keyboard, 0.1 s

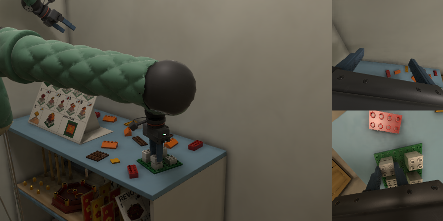R -41 593 1217, 0 100 0, -56 0 83, 30. L -498 203 1883, 65 64 42, 65 -18 -74, 110. Base. Camera 643, 0 32 95, 100 1 0

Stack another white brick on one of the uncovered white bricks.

R> a1 f2 s1 x30
